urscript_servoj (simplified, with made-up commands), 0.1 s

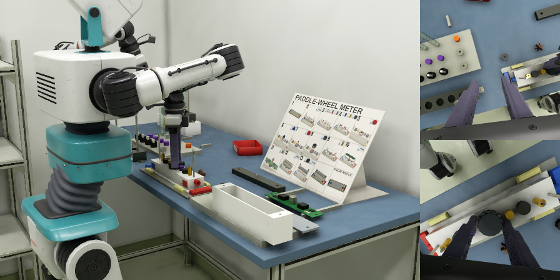R joints 102 4 -108 102 -81 71 -49, 353 43 68, 0 0 -100, 60 80 0, 51. L joints 103 72 -72 134 99 -97 53, 373 262 249, 33 -6 -94, -18 -98 0, 44. Torso joints 384. Base. Camera -457 -1385 550, 54 81 -24, 83 -55 -1
right: servoj([1.7871, 0.0665, -1.8776, 1.7745, -1.4112, 1.2462, -0.8497])
right: rq_move(154)
left: servoj([1.7983, 1.2494, -1.2570, 2.3320, 1.7230, -1.6980, 0.9230])
left: rq_move(168)
set_torso([0.384])
set_base([0.000, 0.000, 0.0000])

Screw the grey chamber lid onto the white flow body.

right: servoj([1.7961, 0.0640, -1.8862, 1.7748, -1.4030, 1.2369, -0.6071])
right: rq_move(173)
